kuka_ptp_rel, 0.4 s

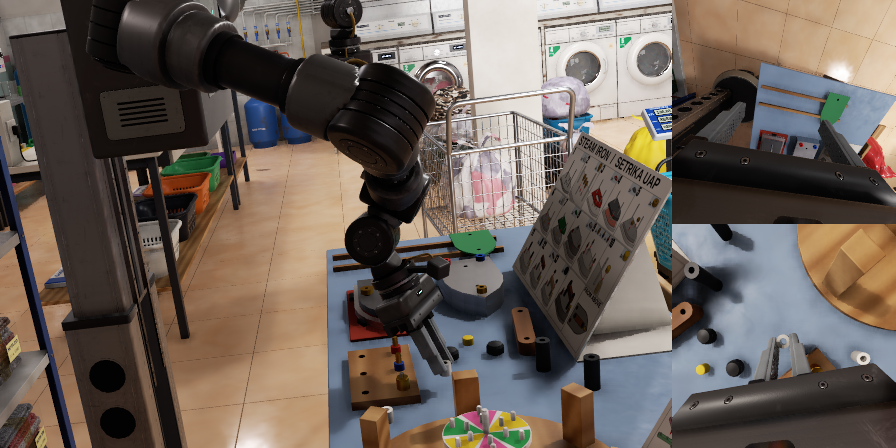R joints 70 33 -121 110 -63 -54 17, 434 -291 46, 37 -20 -91, -49 -87 0, 16. L joints 125 65 -124 136 -79 8 68, 361 401 328, -1 0 -100, 100 0 -1, 103. Torso joints 880. Base. Camera 329 -1345 582, -2 96 -28, 99 -2 -12

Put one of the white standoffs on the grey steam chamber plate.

R: PTP_REL {A1 5.17, A2 -2.10, A3 1.45, A4 9.82, A5 -8.01, A6 0.93, A7 0.68}
R: GRIP(11.7)
L: PTP_REL {A1 -0.02, A2 -0.17, A3 0.04, A4 0.02, A5 0.03, A6 0.05, A7 0.17}
